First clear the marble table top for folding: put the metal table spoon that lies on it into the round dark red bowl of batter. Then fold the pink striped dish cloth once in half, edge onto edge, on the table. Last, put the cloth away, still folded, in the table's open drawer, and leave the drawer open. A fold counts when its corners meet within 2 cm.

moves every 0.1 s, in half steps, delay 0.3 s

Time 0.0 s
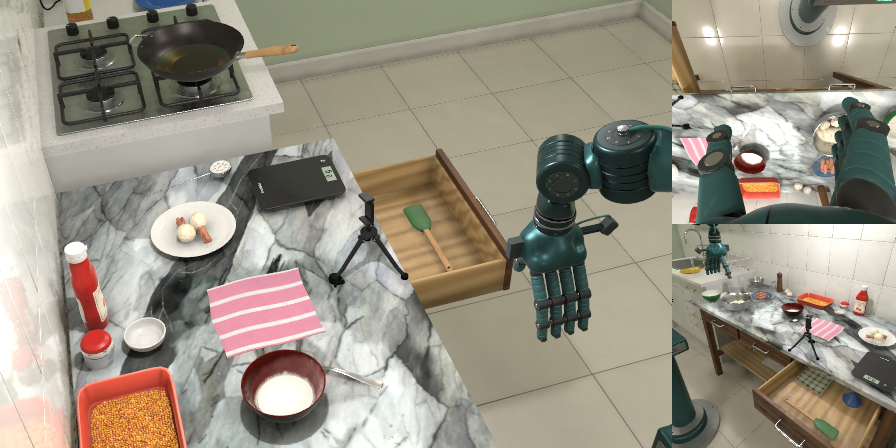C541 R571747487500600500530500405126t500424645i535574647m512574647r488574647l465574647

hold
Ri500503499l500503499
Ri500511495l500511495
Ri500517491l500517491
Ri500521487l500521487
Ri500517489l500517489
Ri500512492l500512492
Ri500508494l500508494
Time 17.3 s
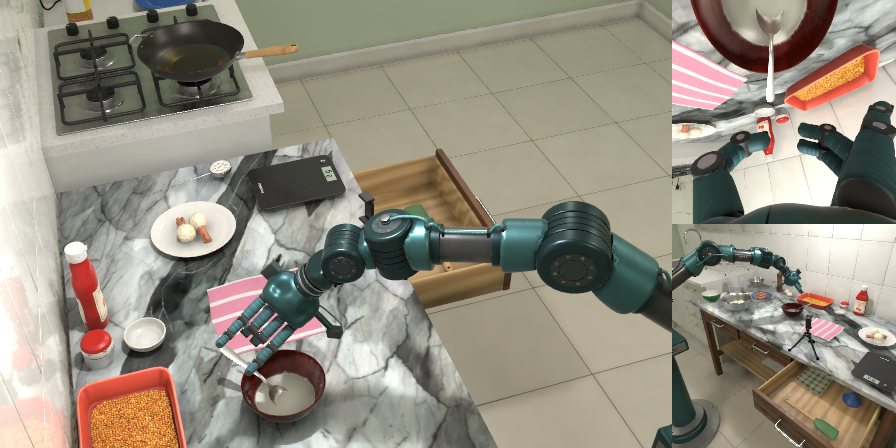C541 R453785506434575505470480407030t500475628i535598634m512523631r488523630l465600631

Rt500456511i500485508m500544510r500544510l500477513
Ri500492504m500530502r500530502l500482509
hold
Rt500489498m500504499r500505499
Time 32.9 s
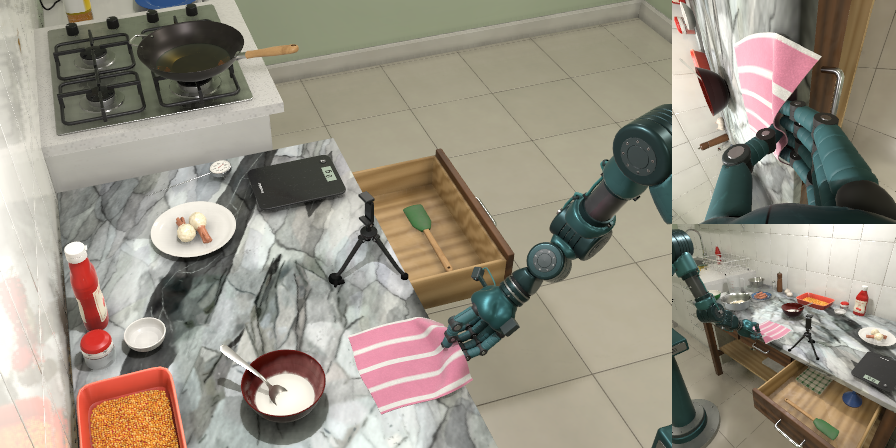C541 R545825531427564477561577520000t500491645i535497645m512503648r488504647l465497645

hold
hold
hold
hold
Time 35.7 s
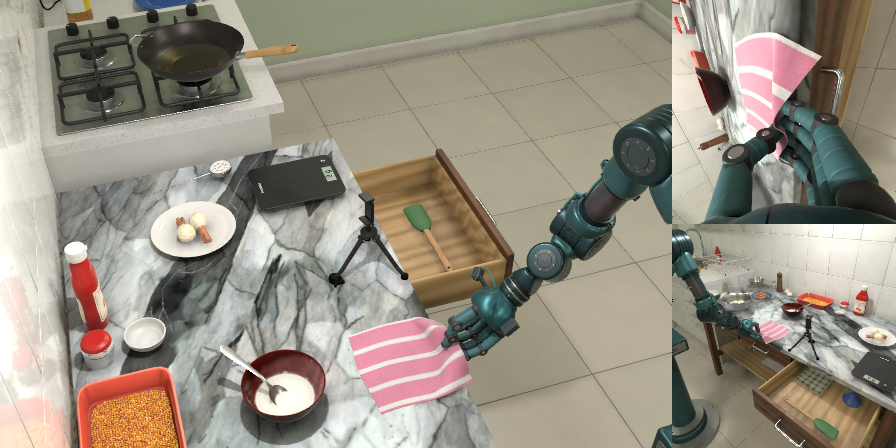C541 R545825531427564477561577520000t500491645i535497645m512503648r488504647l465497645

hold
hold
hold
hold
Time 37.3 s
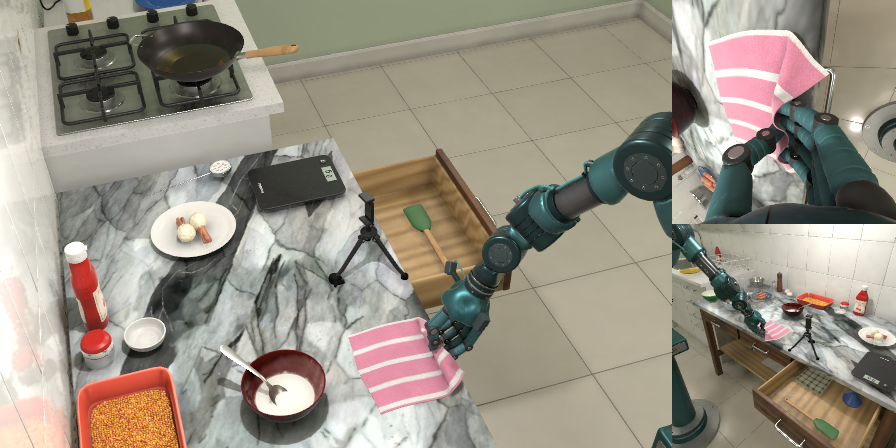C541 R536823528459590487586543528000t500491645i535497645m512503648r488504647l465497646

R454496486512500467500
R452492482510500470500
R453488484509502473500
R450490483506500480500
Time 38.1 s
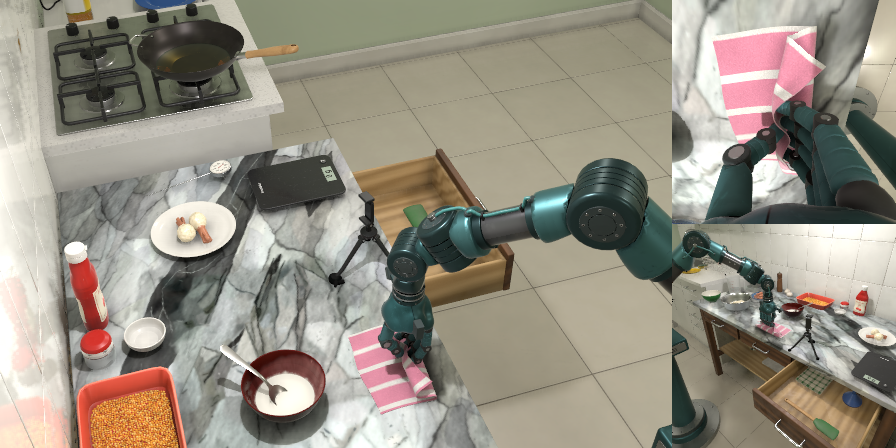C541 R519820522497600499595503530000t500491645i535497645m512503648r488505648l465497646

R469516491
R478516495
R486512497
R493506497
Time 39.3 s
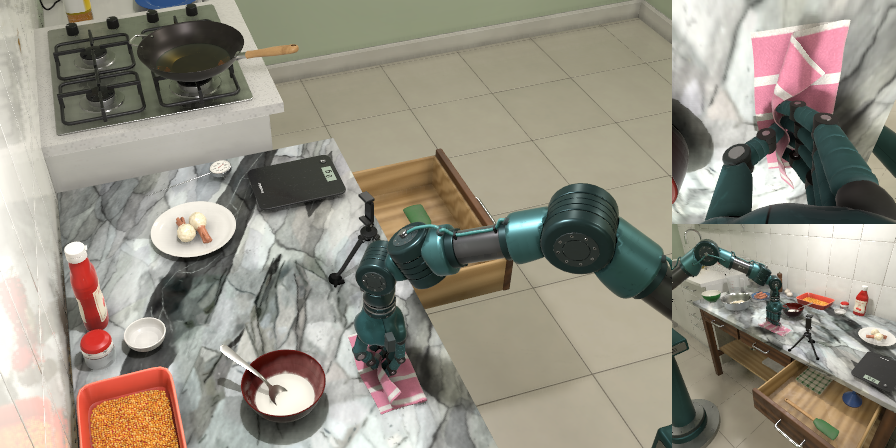C541 R508824519499600500595501530000t500491645i535497645m512503648r488505648l465497646

hold
hold
hold
hold
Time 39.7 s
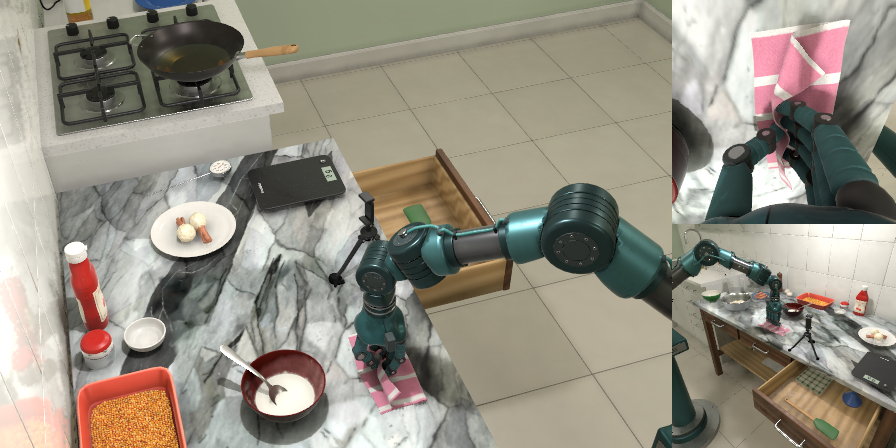C541 R508824519499600500595501530000t500491645i535497645m512503648r488505648l465497646

hold
hold
hold
hold
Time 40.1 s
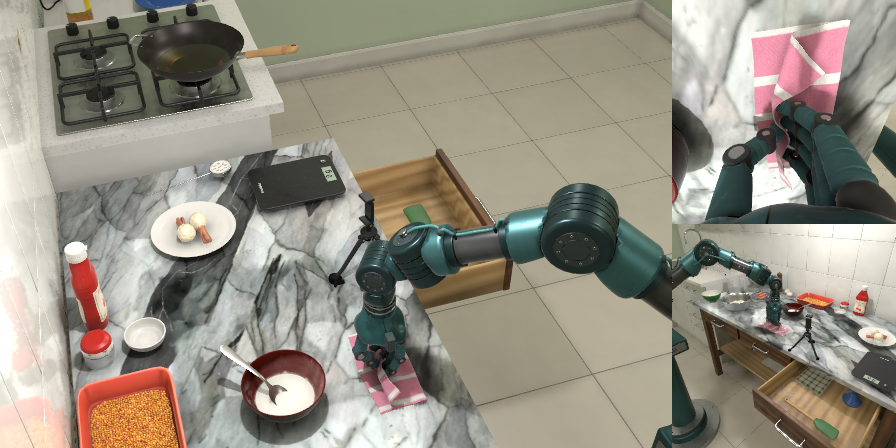C541 R508824519499600500595501530000t500491645i535497645m512503648r488505648l465497646

hold
hold
hold
hold
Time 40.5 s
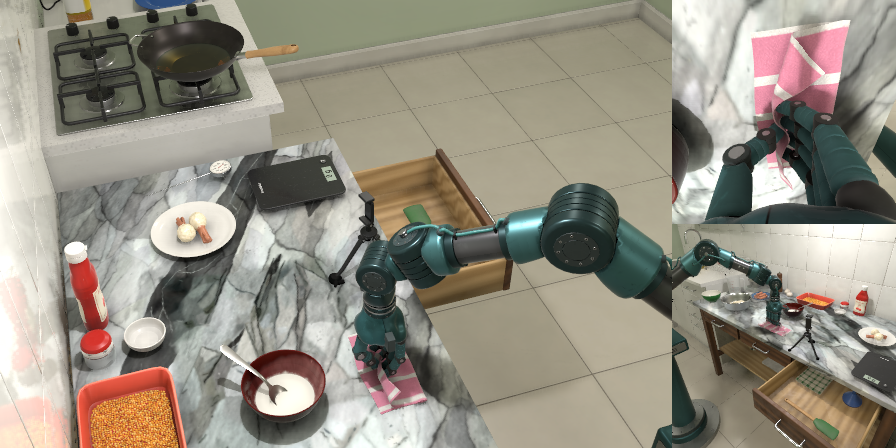C541 R508824519499600500595501530000t500491645i535497645m512503648r488505648l465497646

hold
hold
hold
hold
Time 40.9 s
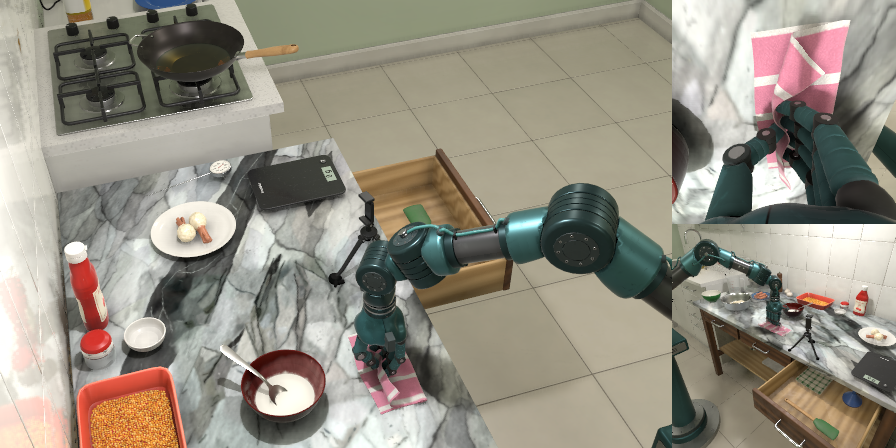C541 R508824519499600500595501530000t500491645i535497645m512503648r488505648l465497646

hold
hold
hold
hold
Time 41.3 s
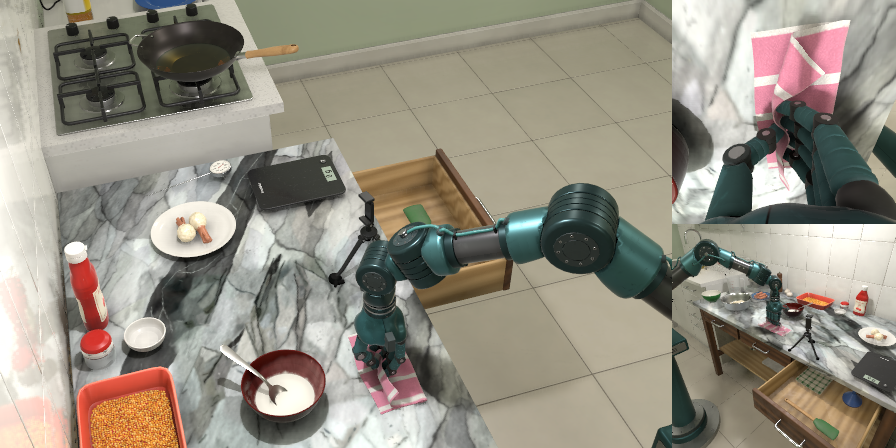C541 R508824519499600500595501530000t500491645i535497645m512503648r488505648l465497646

hold
hold
hold
hold
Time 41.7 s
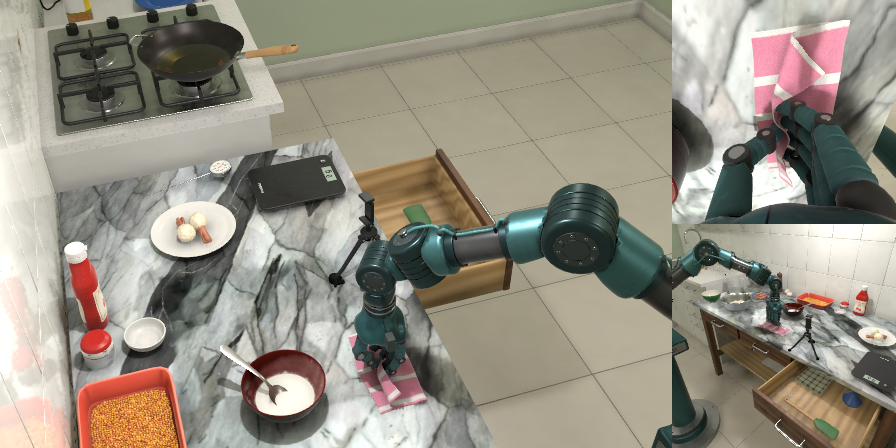C541 R508824519499600500595501530000t500491645i535497645m512503648r488505648l465497646

hold
hold
hold
hold
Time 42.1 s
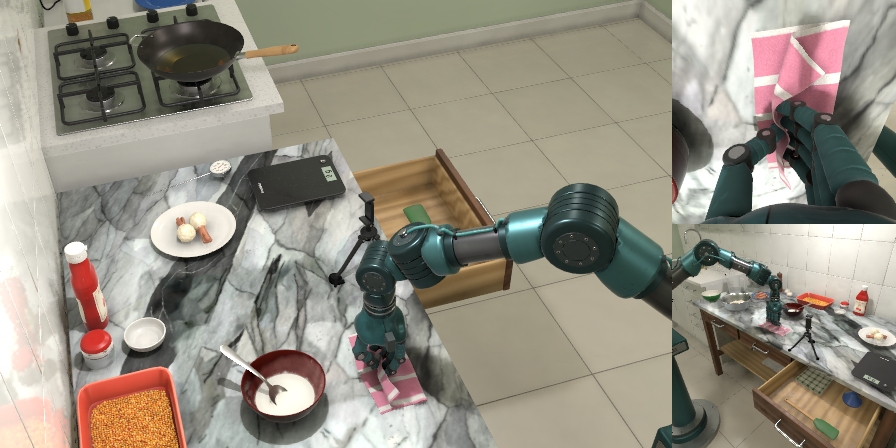C541 R508824519499600500595501530000t500491645i535497645m512503648r488505648l465497646

hold
hold
hold
hold
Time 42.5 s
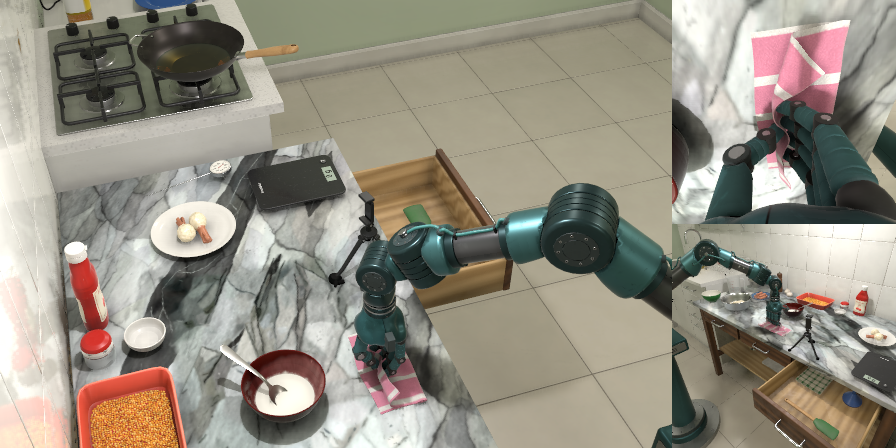C541 R508824519499600500595501530000t500491645i535497645m512503648r488505648l465497646

hold
hold
hold
hold
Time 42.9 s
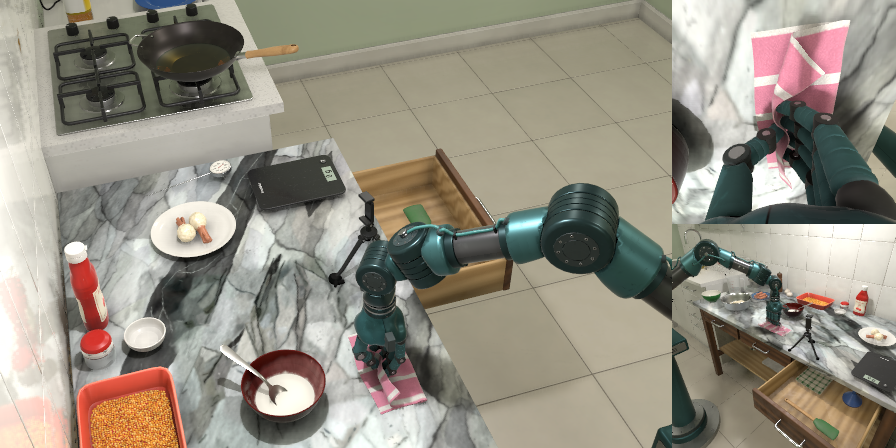C541 R508824519499600500595501530000t500491645i535497645m512503648r488505648l465497646

hold
hold
hold
hold
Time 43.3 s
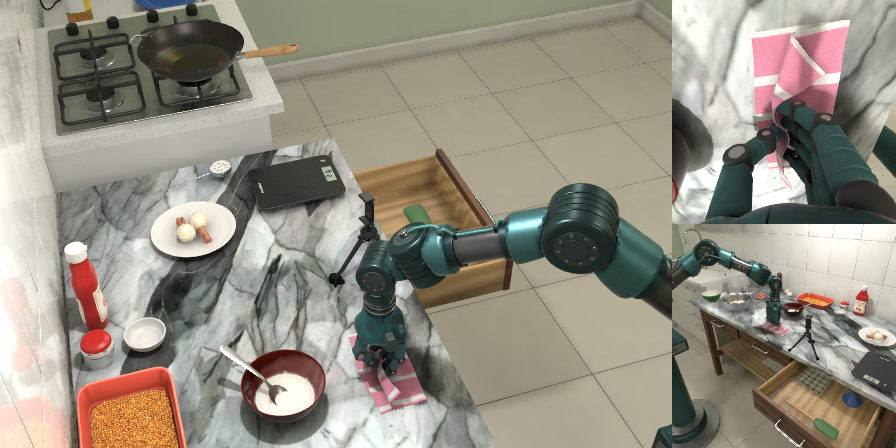C541 R508824519499600500595501530000t500491645i535497645m512503648r488505648l465497646

hold
hold
hold
hold
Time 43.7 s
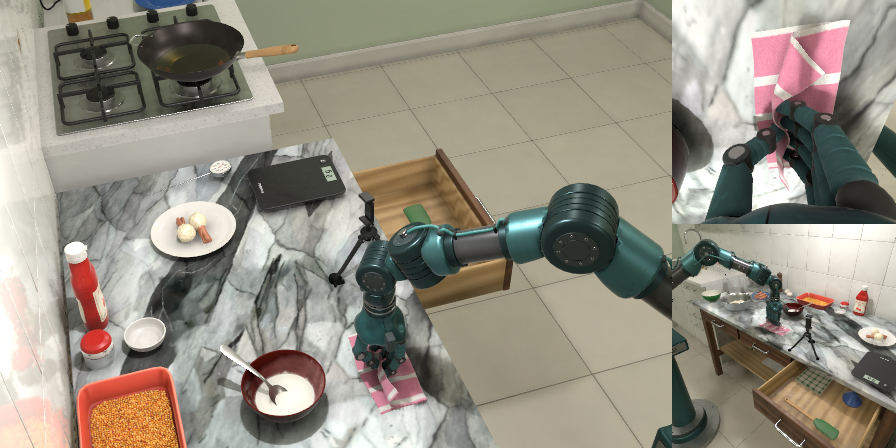C541 R508824519499600500595501530000t500491645i535497645m512503648r488505648l465497646

hold
hold
hold
hold
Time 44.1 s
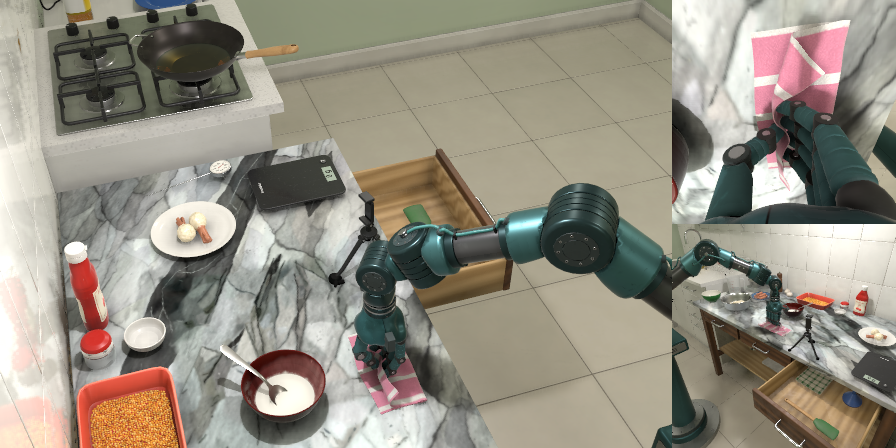C541 R508824519499600500595501530000t500491645i535497645m512503648r488505648l465497646

hold
hold
hold
R498500501
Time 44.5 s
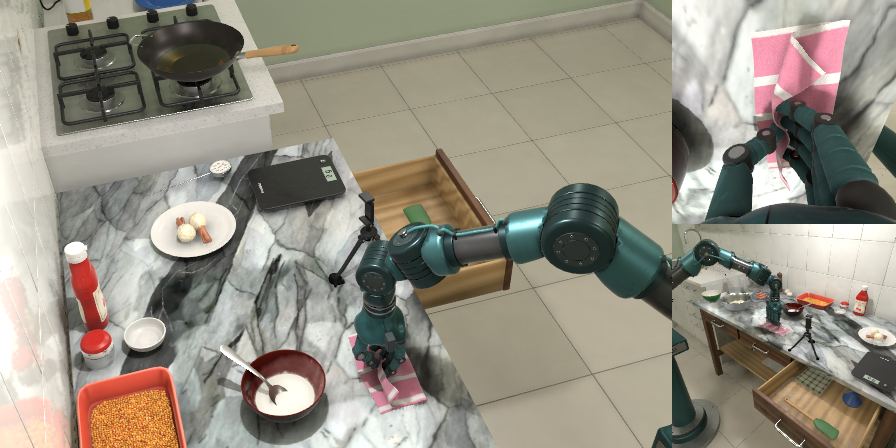C541 R508824519499600500595501530000t500491645i535497645m512503648r488505648l465497646

R497500499t500510495m500493497r500494497l500500499
R495502499t500506497i500503501m500497498r500497498l500503500
R493502497t500504498i500505501m500499498r500498498l500505500
R492502498t500498499i500511501m500504498r500503499l500511501
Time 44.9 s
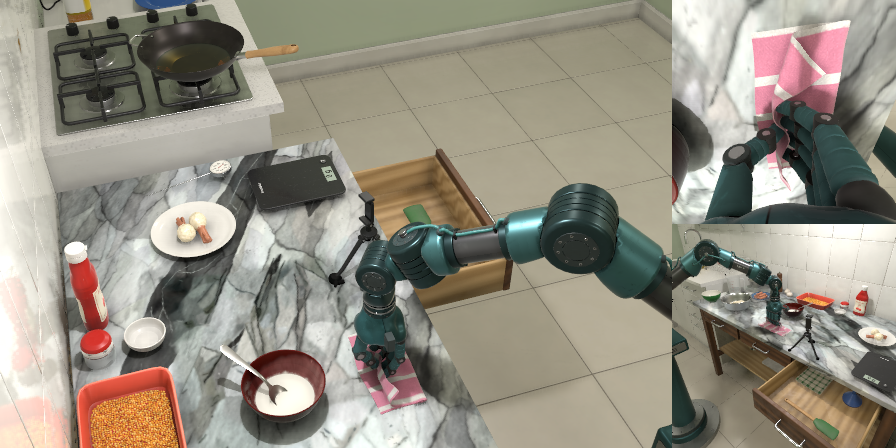C541 R508824519499600500595501530000t500491645i535497645m512503648r488505648l465497646

R492500498t500501500i500506501m500501499r500500499l500507501
R492500498t500497500i500507501m500504499r500503500l500507501
R493500497
R493502497499500498500t500494500i500506500m500506500r500505500l500506500
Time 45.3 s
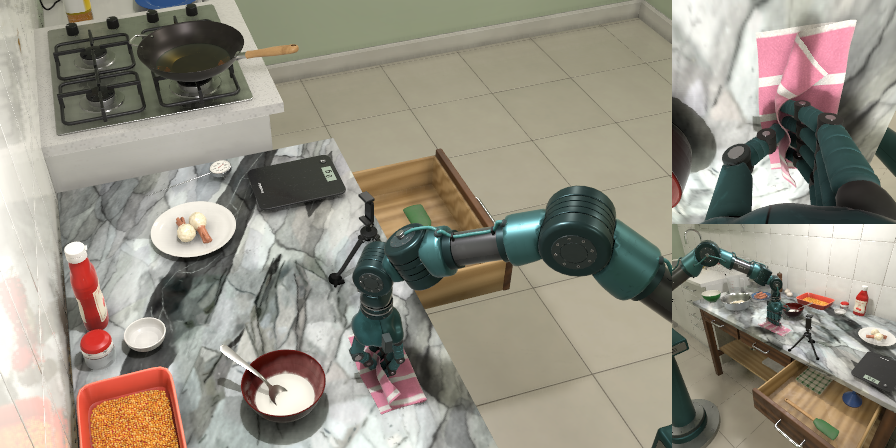C541 R506824518499600500595501530000t500491644i535505646m512506646r488506647l465505646

R492502498t500498500i500502500m500502500r500501500l500502500
R492502498t500496500i500504500m500504500r500504500l500504500
R493500497t500498500i500502500m500501500r500502500l500502500
R495500499t500495500i500505500m500505500r500505500l500505500
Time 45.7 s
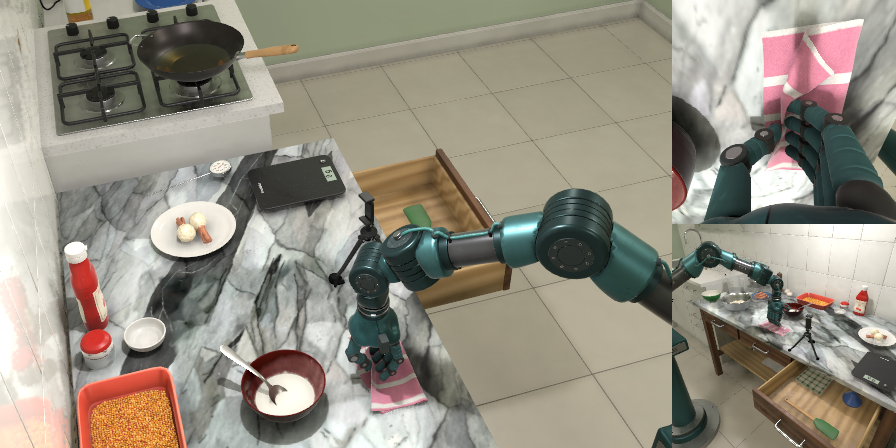C541 R505825518500600500595500530004t500488644i535510647m512510646r488510647l465510646

Rt500492500i500508500m500507500r500508500l500507500
Rt500489500i500510500m500510500r500510500l500510500
Rt500489500i500510500m500510500r500510500l500510500
Rt500492500
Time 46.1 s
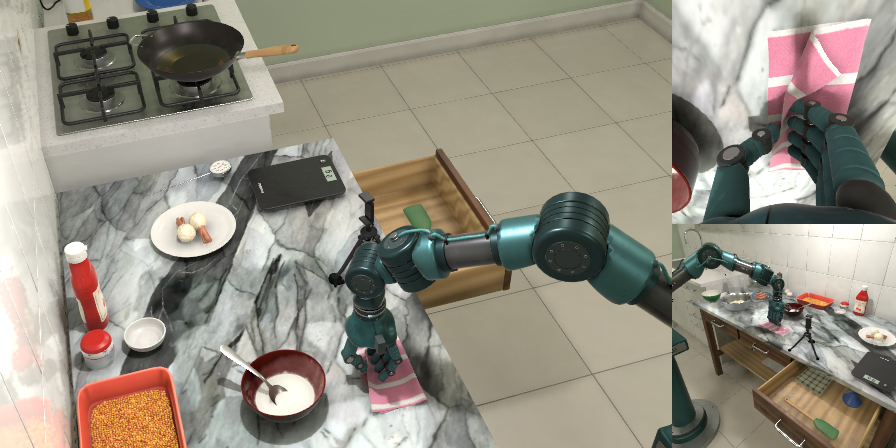C541 R504825518500600500595500530009t500485644i535513647m512513646r488513647l465513646

hold
hold
hold
hold
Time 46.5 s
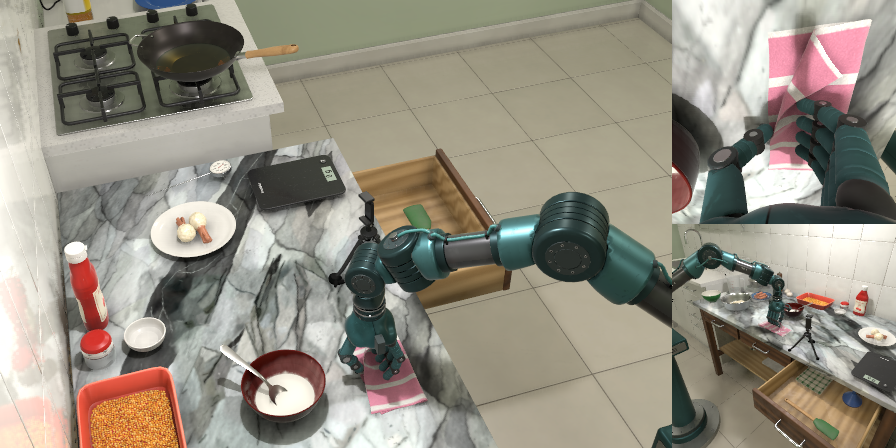C541 R504825518500600500595500530030t500475644i535523647m512524646r488523647l465523646

hold
R495500503
R489500509
R482502516
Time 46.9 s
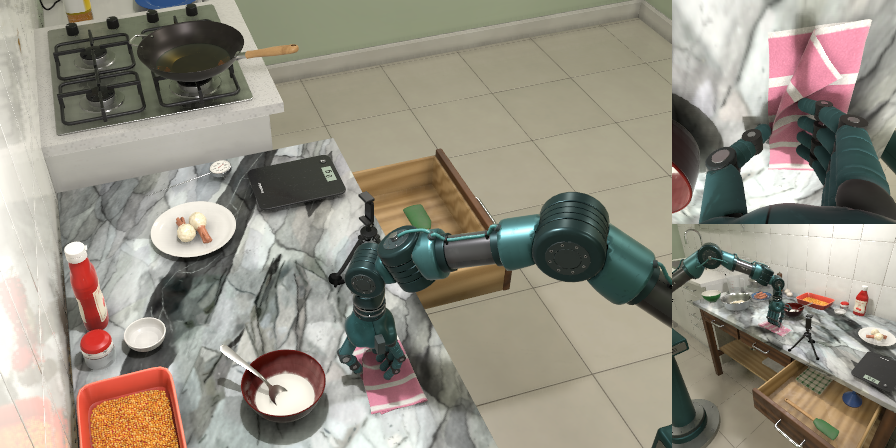C541 R504824518500600500595500530032t500474644i535524647m512524646r488524647l465524646

R476502519
R475502520502500499500
R476500522
R475502520
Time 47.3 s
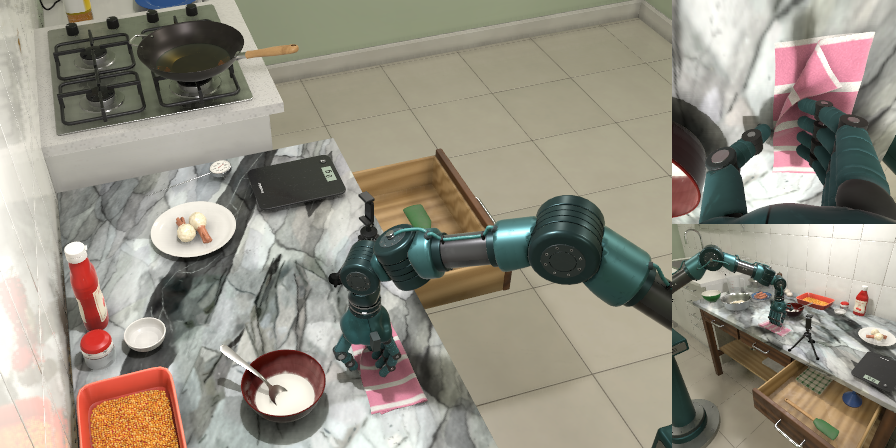C541 R500825520500600500595500530032t500474644i535524647m512524646r488524647l465524646

R476500522
R480502517
R487500513
R493500504
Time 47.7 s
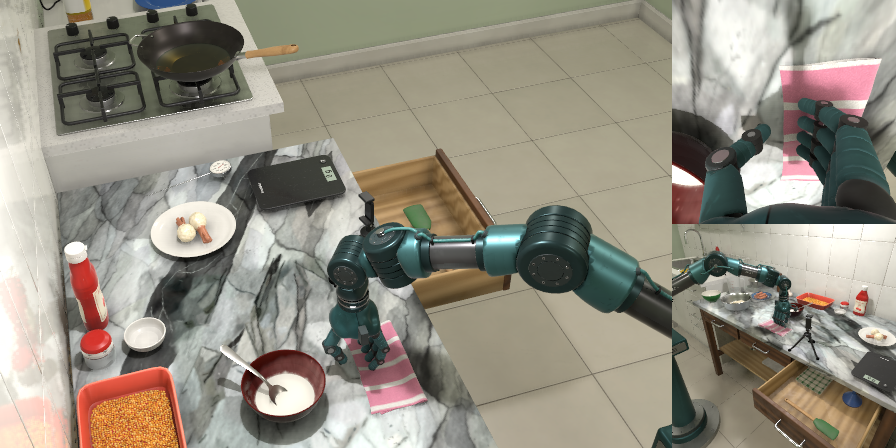C541 R496825524501600500595499530032t500474644i535524647m512524646r488524647l465524646

R497500502
hold
hold
R515498493
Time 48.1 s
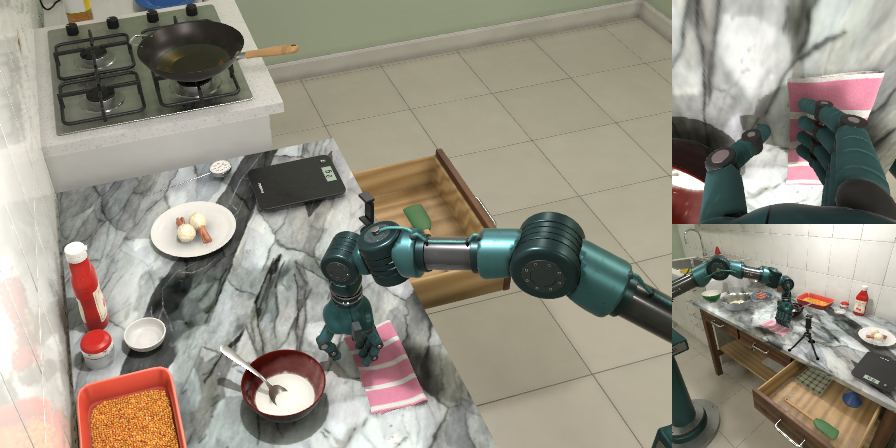C541 R493825526500600500595499530032t500474644i535524647m512524646r488524647l465524646

R531498486
R549496477
R561498473
R568496470498498501500
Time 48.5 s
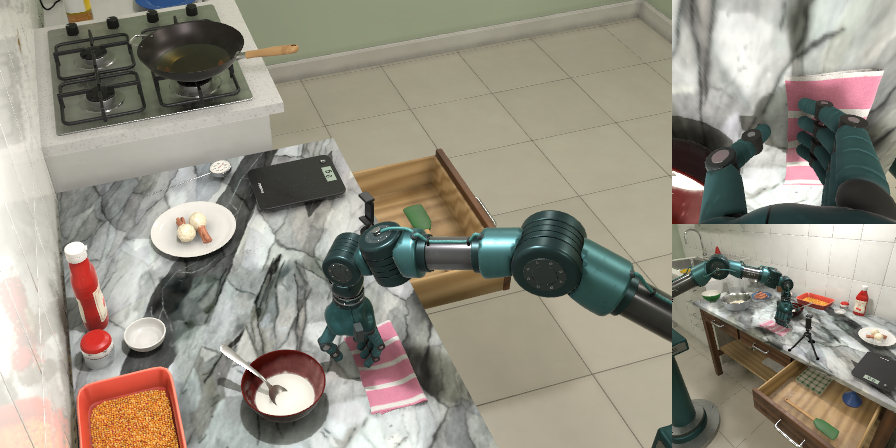C541 R495825525500600500595500530032t500474644i535524647m512524646r488524647l465524646

R568498470
R555502478
R537506484
R522510494
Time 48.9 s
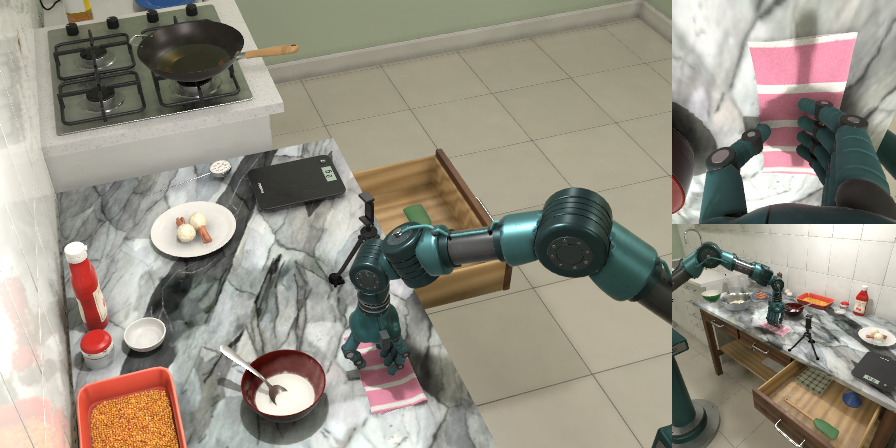C541 R508824520500600500595500531032t500474644i535524647m512524646r488524647l465524646

R512508497
R507506500
R508502502
R509500504500498500500
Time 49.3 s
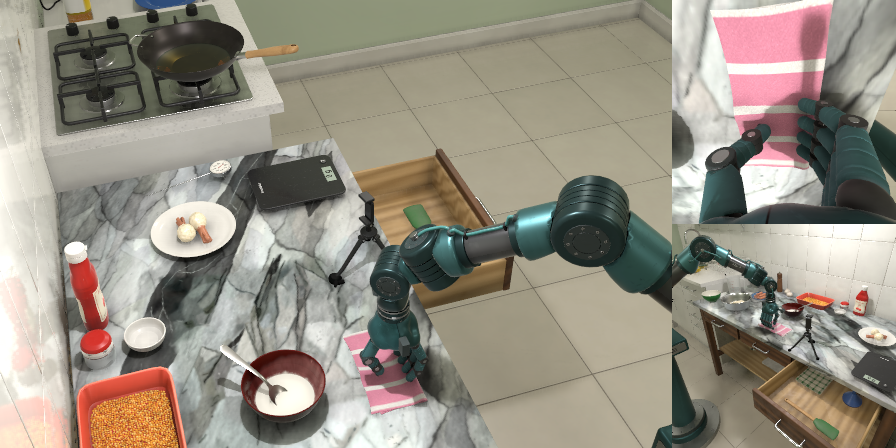C541 R515826517500600500595500531032t500474644i535524647m512524646r488524647l465524646

R511500503
R508500502500498500500
R508500502500498500500
hold
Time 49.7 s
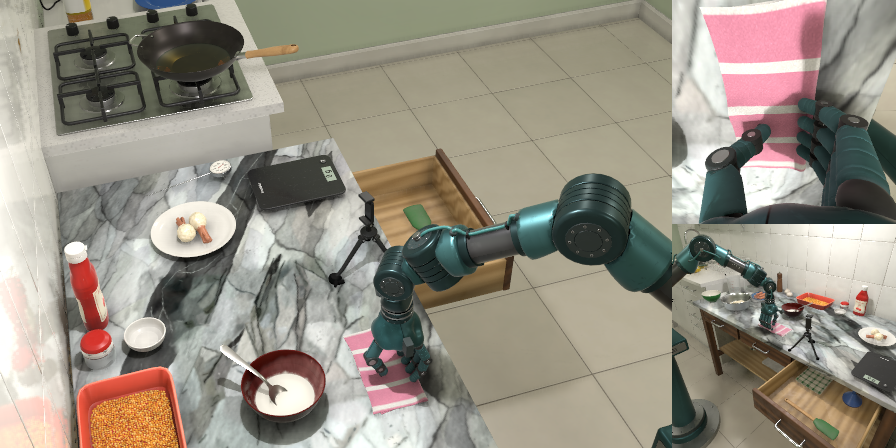C541 R517826517500600500595500532032t500474644i535524647m512524646r488524647l465524646

hold
hold
R498498501
R498494501t500501500i500499500m500499500r500499500l500499500
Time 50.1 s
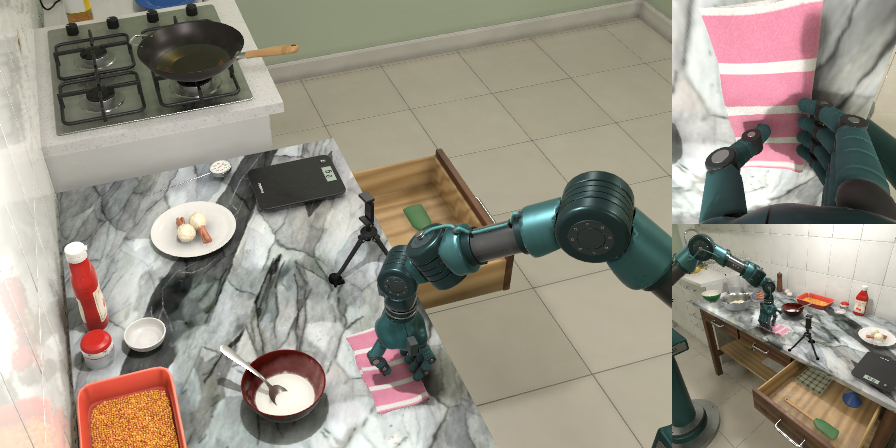C541 R518826518500600500595501533032t500474644i535524647m512524646r488524647l465524646

R497490502t500503499
R493490504502502499500t500506499i500498500m500498500r500497500l500498500
R486494508t500502500r500498500
R480498510499502498500t500504500
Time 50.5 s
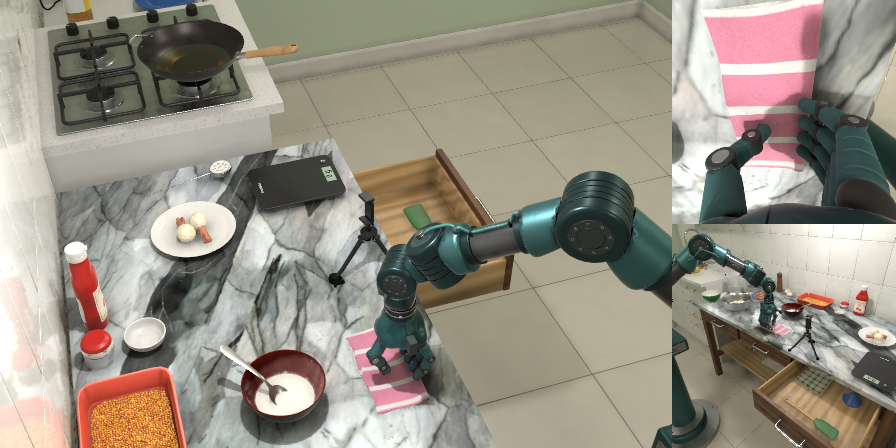C541 R518825518500600500595500533031t500474644i535524647m512524646r488524647l465524646

R478500511500502500500t500500501i500499500r500499500
R482504509500502500500t500501500r500499500
R489506505t500499500i500499500m500499500l500499500
R495506503
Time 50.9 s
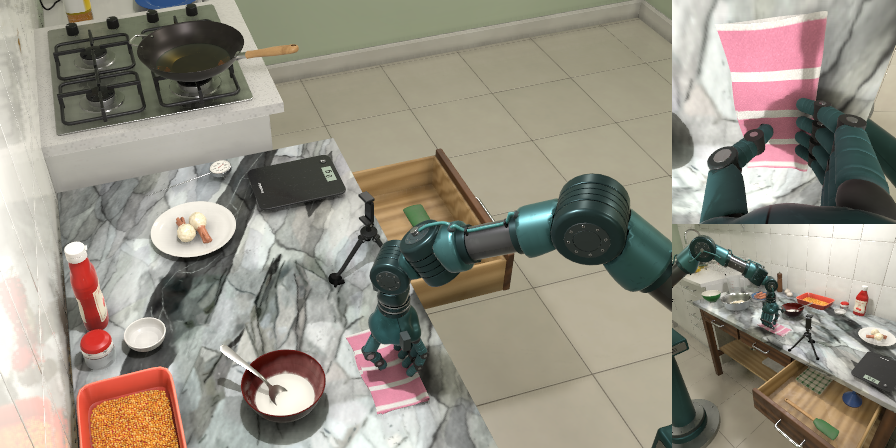C541 R515824520500600500595500531026t500477644i535522647m512522646r488522647l465522646

R500504500
hold
hold
hold
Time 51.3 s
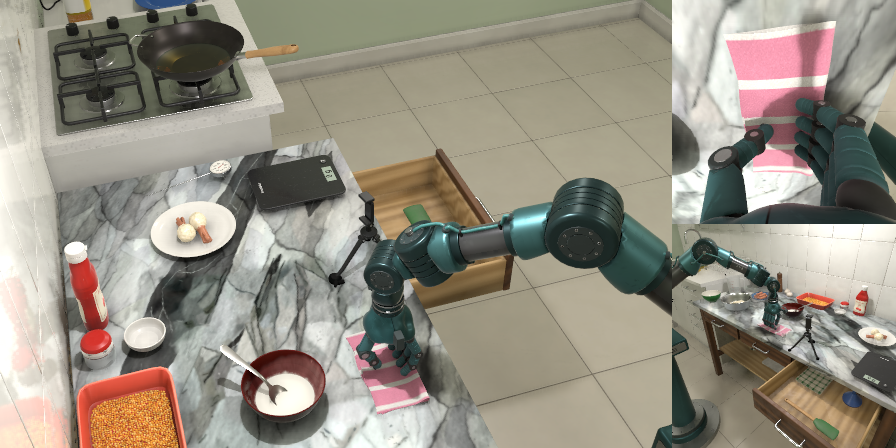C541 R512825520500600500595500531026t500477644i535521646m512522646r488521647l465521646

hold
R500502500
R500504500
R500508500
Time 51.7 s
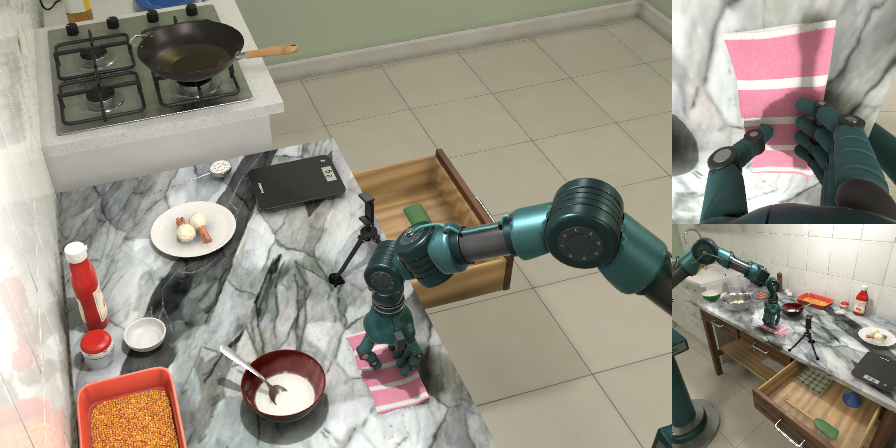C541 R513825520500600500595500531026t500477644i535521646m512521646r488521647l465521646

R500508500
R500508500
R500506500
R500506500500494500500
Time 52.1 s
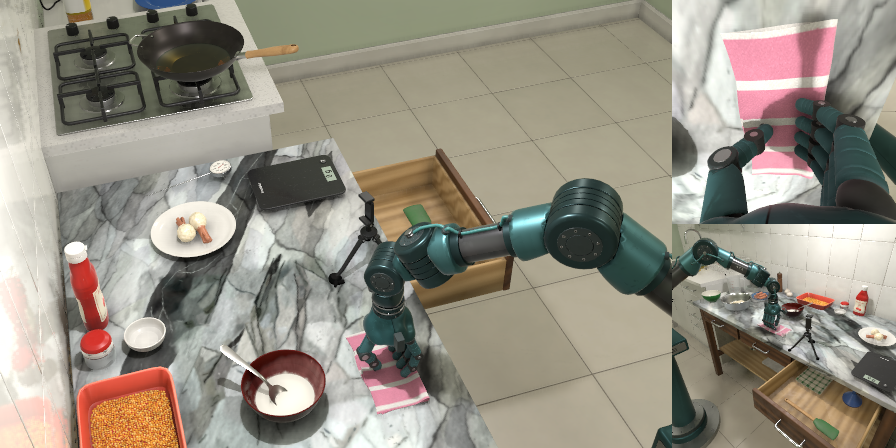C541 R513827520500600500595500531026t500477644i535521646m512521646r488521647l465521646

R500508500500488500500
R500508500500480500500
R500508500500476500500r500501500
R502506499500482500500
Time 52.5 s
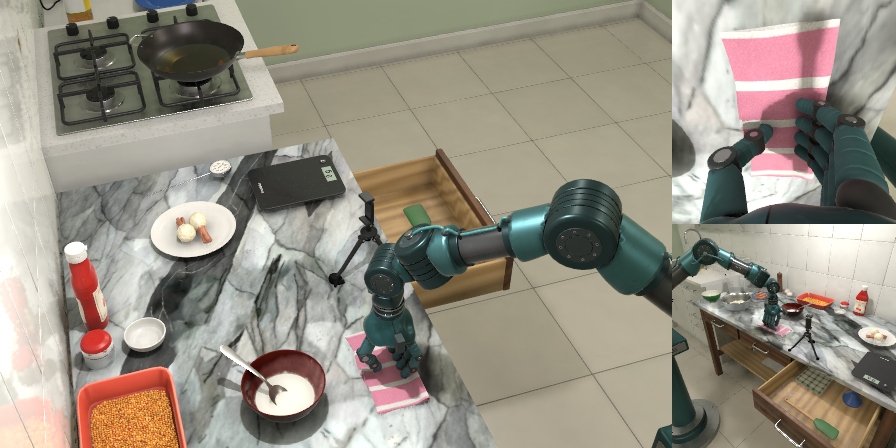C541 R513827520500600500594500533026t500477644i535521646m512521646r488521646l465521646

Rt500499501m500499501
Rl500501501
R500506500
Rr500501501
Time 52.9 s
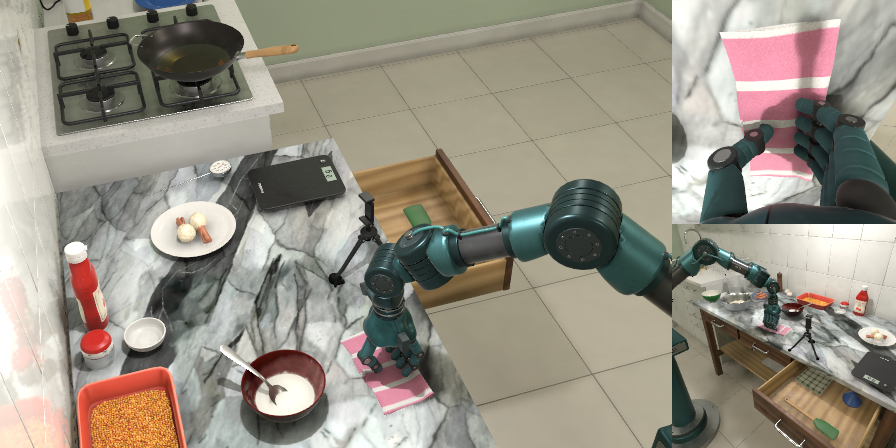C541 R513827520500600500589500545025t500477644i535521646m512521646r488520646l465520646

R500508500500496500500
R500508500500484500500
R500506500500468500500
R500506500499448498500r500501500
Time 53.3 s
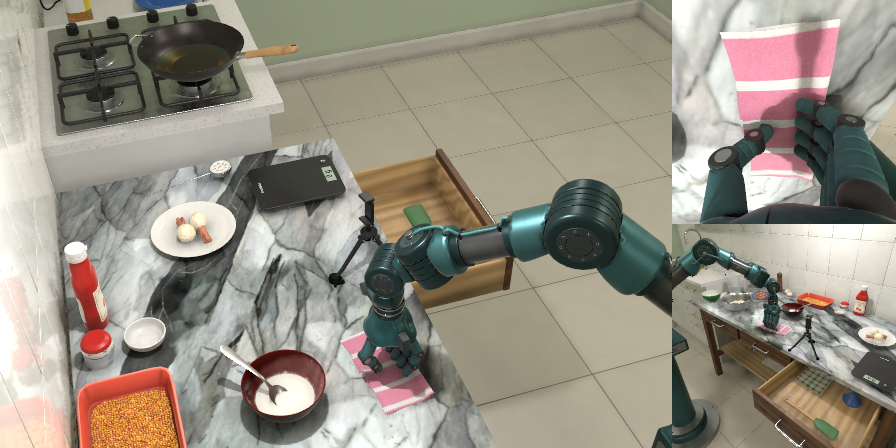C541 R513827521500600500589500545025t500477644i535521646m512521647r488521647l465521647

R502506499500432500500m500501500
R502506499500424500500
R502508499500424500500l500502500
R500506500500422500500
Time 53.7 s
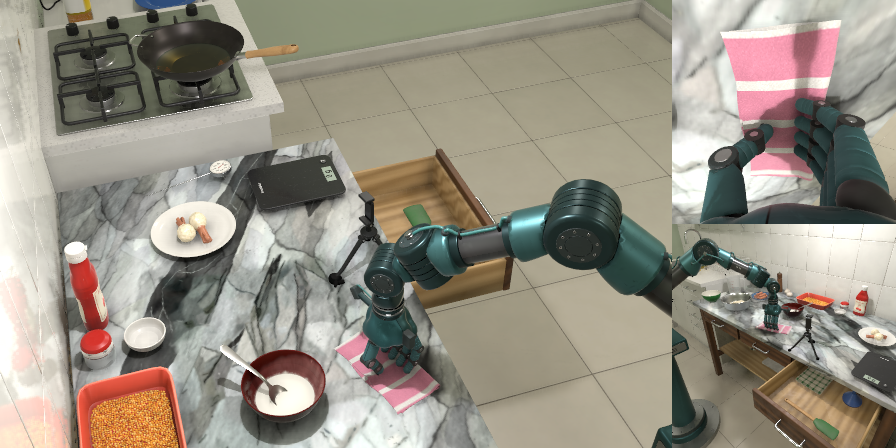C541 R512827521500600500570500572025t500477644i535521646m512520647r488521647l465521647

R500506500500422500500
R500506500500422500500
R500506500500422500500t500499501
R502506499500422500500l500501501
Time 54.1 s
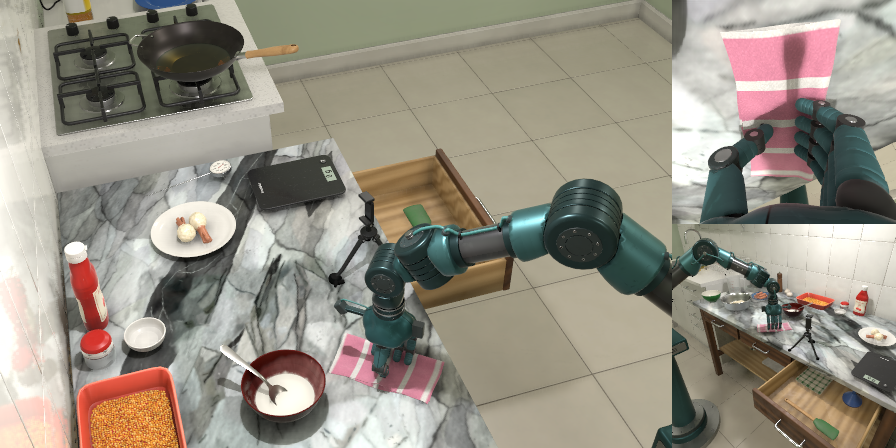C541 R513827520500600500530500595026t500477644i535521646m512521647r488521646l465521646

R502506499502420499500
R502508499502422499500t500498500
R500508500500422500500
R501506502500424500500
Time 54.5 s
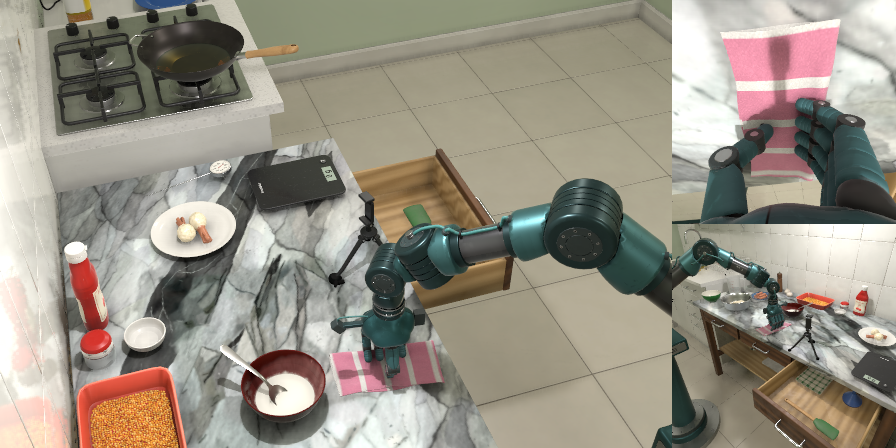C541 R512827520499600500477500597025t500477645i535521646m512521647r488521647l465521647

R501506502500426500500
R504506500500434500500
R509506504500446500500
R518506506500454500500
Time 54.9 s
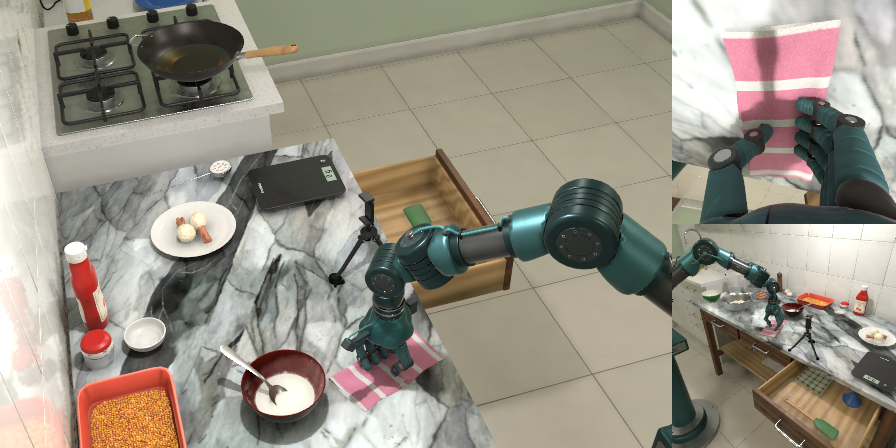C541 R512827520499600500430499572026t500477644i535521646m512521647r488521647l465521647

R523506507499458498500l500502500
R529506508499458498500
R532506511500458500500
R536506513500458500500
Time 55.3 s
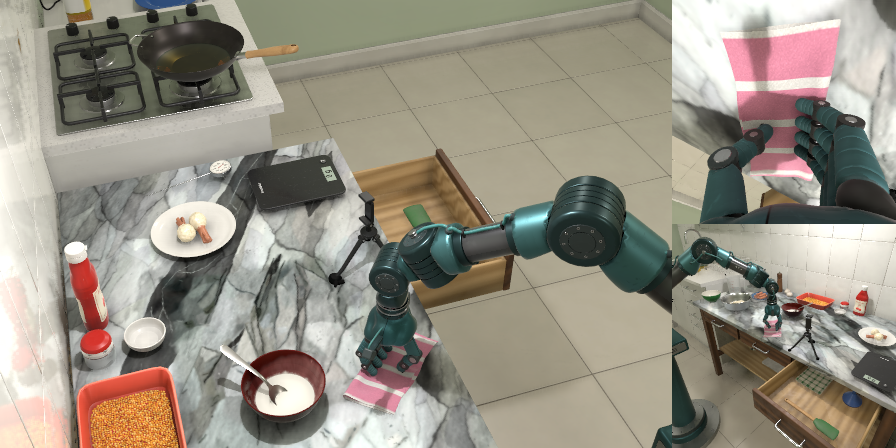C541 R515827521499600500409499542026t500477644i535521646m512521647r488521647l465521647

R537506510500458500500t500498501
R537506510499458498500
R538506512499458498500r500499500l500499500
R539506514499460498500
